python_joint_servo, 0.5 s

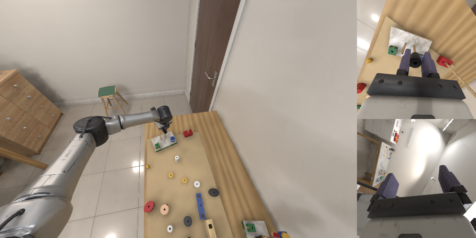R joints 139 7 9 103 143 -54 102, -157 -241 988, -85 49 -20, -41 -35 84, 94. L joints 66 41 -84 79 -122 80 102, 606 325 180, 14 24 -96, 87 -50 0, 28. Torso joints 490. Base. Head 25 51. Camera 229 33 833, 57 27 -78, 43 -90 0
right.servo_j([2.422, 0.114, 0.153, 1.795, 2.502, -0.935, 1.785])
right.gripper.move(0.094)
left.servo_j([1.155, 0.719, -1.472, 1.381, -2.132, 1.393, 1.787])
left.gripper.move(0.028)
torso.move(0.490)
base.move(0.000, 0.000, 0.000)
head.move(0.441, 0.891)

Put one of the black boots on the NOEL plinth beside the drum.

left.servo_j([1.138, 0.695, -1.512, 1.383, -2.243, 1.388, 1.857])
left.gripper.move(0.026)
